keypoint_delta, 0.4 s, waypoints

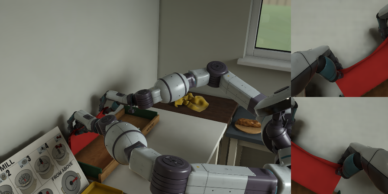R -218 780 1580, -59 77 25, -71 -64 30, 0, tips 22 43 154, 29 63 155, 6 64 156. L -322 777 1355, -54 77 35, 64 64 -42, 0, tips 21 -42 154, 30 -61 154, 5 -61 155. Base. Camera 1803, 1 41 91, 100 -1 0

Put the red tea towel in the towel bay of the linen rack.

R497542502497496503503502500t501519494i500488495m500493496 L495544503501501499501501499t502482495i499510497m501505497 B500500500
